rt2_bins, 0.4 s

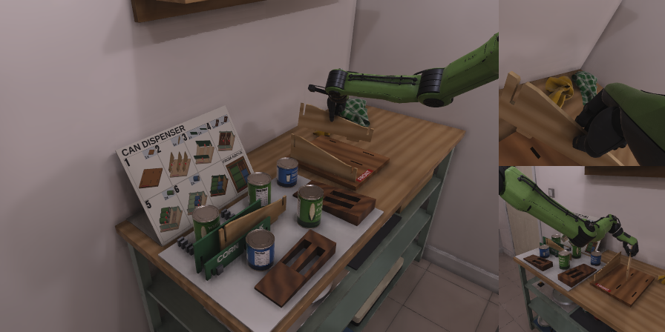R 414 -670 980, 3 -16 -99, -27 -95 15, 1, tips 15 39 124, 24 54 125, 5 55 125, -10 35 63. Base. Camera 534 628 1541, 13 -85 -52, -99 -14 -2

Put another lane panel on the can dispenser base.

0 125 128 128 132 129 116 255 128 128 128 128 128 128 128 128 128 128 128 128 128 128 128
